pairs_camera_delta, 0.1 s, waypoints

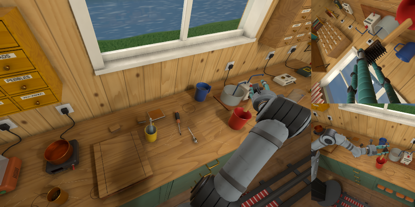R 590 -91 786, 42 -49 77, -9 82 57, 58. Base. Camera 838, 0 -70 -71

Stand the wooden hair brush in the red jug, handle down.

position x=+0 y=+7 z=+8 rotation rx=-0.1 ry=-0.4 rz=+1.0 grip=-39 | base forward=+0 left=+0 turn_left=+0.0
